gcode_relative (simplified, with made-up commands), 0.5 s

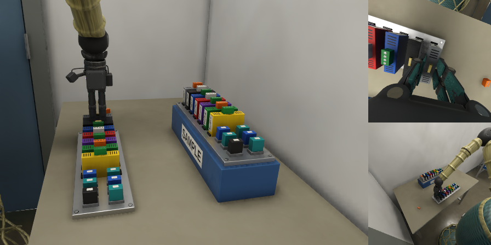R 518 21 84, 0 0 -100, -3 100 0, 25. Base. Camera 542 -950 435, 24 90 -37, 97 -24 5

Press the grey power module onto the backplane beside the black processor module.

G91 G1 X-0.9 Y0.4 Z-12.9 A-0.2 B0.0 C-0.1 S0.0
